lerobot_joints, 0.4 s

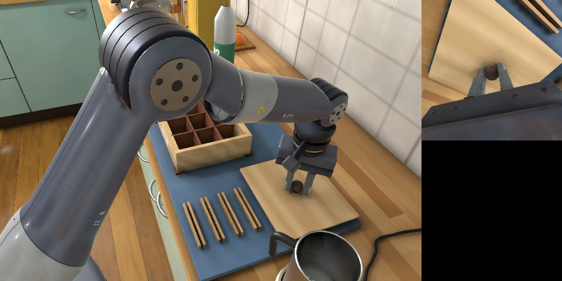R joints 0 46 66 0 68 -38, 604 -4 954, 0 0 -100, -61 79 0, 26. Torso joints 505. Camera 184 -292 1499, 41 63 -66, 84 -54 1
{"j1.pos": 0.5, "j2.pos": 46.4, "j3.pos": 65.9, "j4.pos": -0.1, "j5.pos": 67.6, "j6.pos": -38.1, "grip.pos": 24, "t1.pos": 505.0}

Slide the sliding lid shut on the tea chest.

{"j1.pos": 0.4, "j2.pos": 46.2, "j3.pos": 65.8, "j4.pos": -0.1, "j5.pos": 67.8, "j6.pos": -38.0, "grip.pos": 0, "t1.pos": 505.0}
